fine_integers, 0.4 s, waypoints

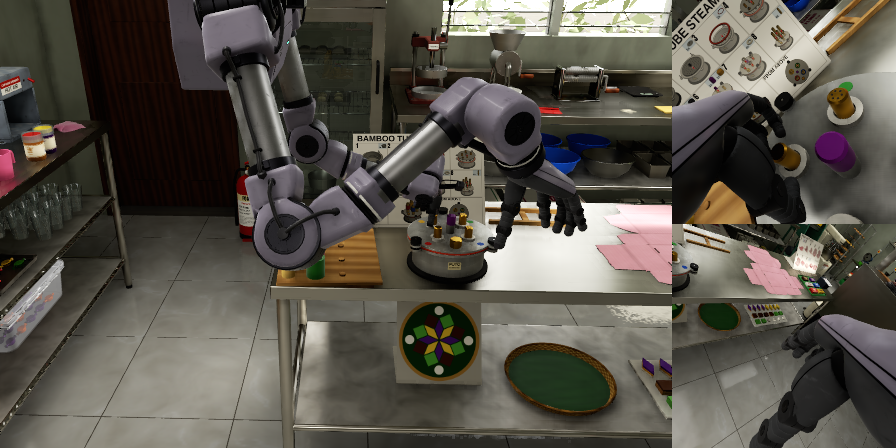R 481 -310 413, 0 0 -100, 82 57 0, 96, tips 15 -12 123, 26 105 124, 5 106 125, -16 106 122, -40 102 103. L 438 372 113, 0 0 -100, -17 -98 0, 30, tips 16 -15 109, 24 -78 110, 5 -44 74, -11 -40 66, -27 -38 59. Base. Camera 209 -1125 806, -2 90 -43, 100 3 0
48050,-31030,41320,-14541,-27830,-16,9600,1504,-1202,12307,2592,10545,12443,500,10623,12530,-1610,10621,12173,-3973,10204,10318,43838,37152,11344,31256,-2730,-59,3024,1558,-1529,10892,2370,-7751,10970,500,-4355,7364,-1133,-4026,6567,-2708,-3773,5876,0,0,0

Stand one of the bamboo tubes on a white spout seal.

48079,-31024,41341,-14543,-27832,-20,9600,1500,-1194,12310,2591,10539,12445,500,10618,12531,-1610,10615,12175,-3972,10200,10320,43697,37309,18207,31262,-2726,-93,3004,1570,-1540,10887,2408,-7695,10966,500,-4336,7415,-1139,-4036,6607,-2735,-3766,5892,12,22,1
